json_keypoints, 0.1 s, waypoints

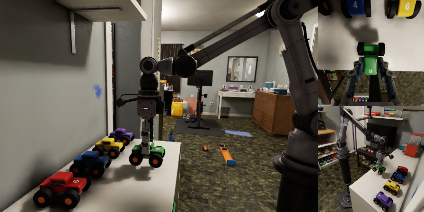R 473 49 84, 0 0 -100, 0 -100 0, 39. Camera 358 571 296, 16 -97 -17, -99 -16 3
{"arm": {"points": [473.0, 48.8, 203.9, 473.3, 78.3, 83.9, 473.2, 19.4, 83.9]}}

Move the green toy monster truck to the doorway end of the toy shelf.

{"arm": {"points": [472.0, 7.4, 207.9, 472.2, 32.2, 87.9, 472.2, -17.4, 87.9]}}
